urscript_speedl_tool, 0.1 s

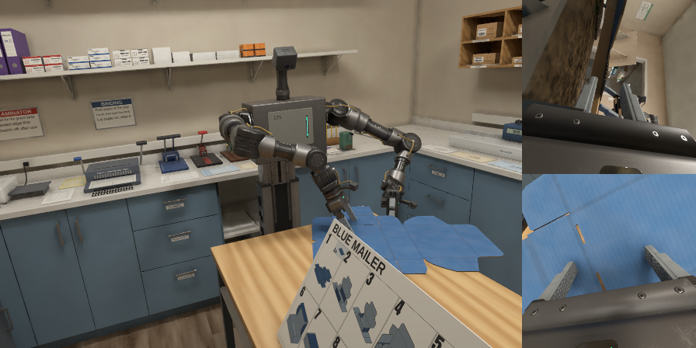R 286 576 1186, 45 88 -15, -32 0 -95, 110. L 470 586 1295, -35 0 -94, 0 -100 0, 38. Base. Camera 594, -2 29 96, 100 8 0

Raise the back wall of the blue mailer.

speedl(in_tool([0.000, 0.000, 0.000, 0.00, 0.00, 0.00]), a=5) # right
rq_move(0) # right
speedl(in_tool([0.000, 0.000, 0.000, 0.00, 0.00, 0.00]), a=5) # left
rq_move(185) # left
set_base([0.000, 0.000, 0.00])
